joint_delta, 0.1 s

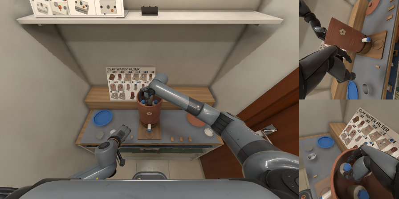R joints 46 28 -52 93 54 -66 31, 571 42 332, -29 14 -95, 81 56 -16, 17, tips 17 23 123, 26 69 125, 6 44 75, -13 40 66. L joints -17 55 -52 131 -34 -52 40, 365 165 253, 34 30 -89, -81 58 -11, 20, tips 17 -21 124, 26 -72 125, 6 -44 74, -13 -40 66. Torso joints 924. Base. Head 0 50. Camera 127 0 875, 64 0 -77, 0 -100 0

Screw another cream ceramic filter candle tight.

R506499501492521500468499t500500500i500500500m500500500r500500500 L500500500500500500500501t500501500i500499500m500500500r500499499 B500500500 E501500
